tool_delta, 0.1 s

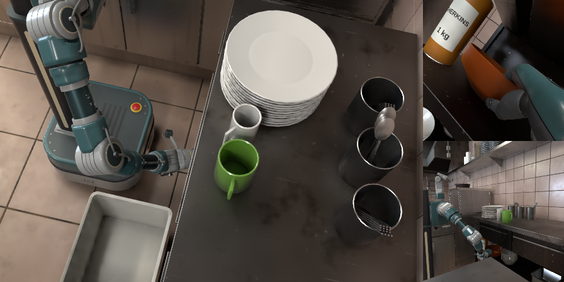R 159 1437 674, 60 78 19, 74 -63 24, 0, tips 17 46 123, 20 58 124, 4 58 124, -12 58 120, -28 70 109. Camera 1485, 7 89 45, 100 -8 0

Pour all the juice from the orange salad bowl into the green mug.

R501501499497499499500t503536477i500483493m500491496r500498499l500498500
